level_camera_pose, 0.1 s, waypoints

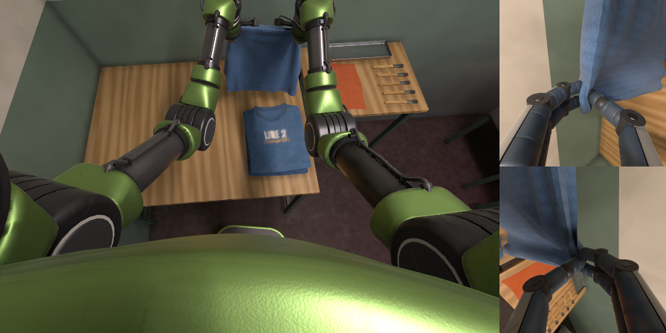R 161 555 703, 5 64 77, 4 -77 64, 0, tips 0 -6 144, 12 5 147, -12 3 146. L -52 560 718, 6 64 77, -5 77 -64, 2, tips 0 12 147, 12 -7 148, -12 -7 147. Base. Camera 980, 0 94 35, 100 0 0
R540639426505564577504423564000t500500500i500500500m500500500 L487640430506564577495577436002t500500500i500500500m500500500 B500500500

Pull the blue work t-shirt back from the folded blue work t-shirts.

R539639426505564577504423564000t500524485i500479489m500481489 L486640430505564576495576436000t500469482i500524487m500522488 B530561520
